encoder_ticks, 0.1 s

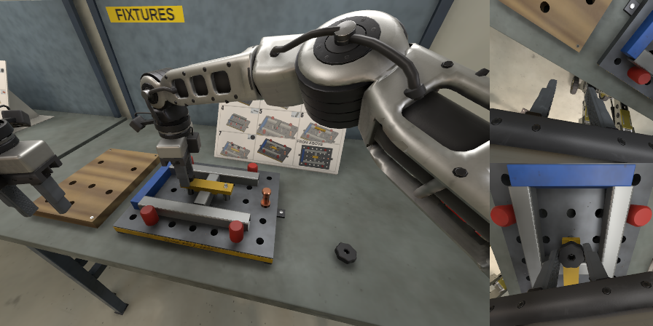R joints 111 -15 -120 52 -52 77 151, 486 100 89, 0 0 -100, 100 -7 0, 36. L joints 100 73 -85 115 99 -102 -136, 375 322 132, 0 0 -100, 2 -100 0, 46. Torso joints 355. Base. Head -6 37. Camera 126 -9 392, 79 -8 -61, -10 -100 0
3306,1879,686,2642,1453,2927,3772,36,3183,2874,1081,3353,3172,890,506,46,355,0,0,2048,1983,2472

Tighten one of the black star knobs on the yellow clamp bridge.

3312,1873,673,2641,1469,2922,3887,24,3183,2874,1081,3353,3172,890,505,46,355,0,0,2048,1983,2472
